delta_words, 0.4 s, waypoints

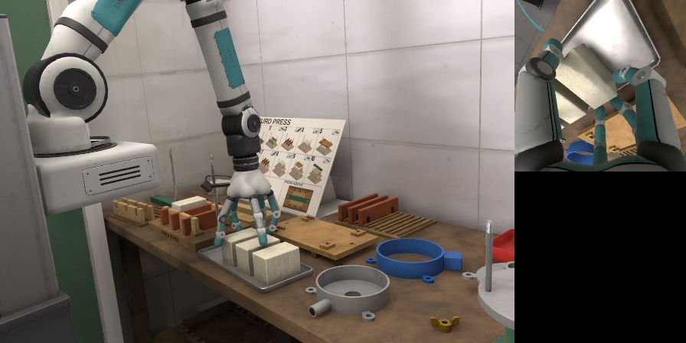R -38 362 1018, 3 100 -5, 88 0 48, 80, tips 0 -91 146, 41 -13 147, 14 20 147, -17 23 147, -111 -36 130. Base. Camera 423, -2 21 98, 100 9 0

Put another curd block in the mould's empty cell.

R right 0 tipaway 0 close 24t500513502i500499500m497495500r503497500l499500499 B500500500
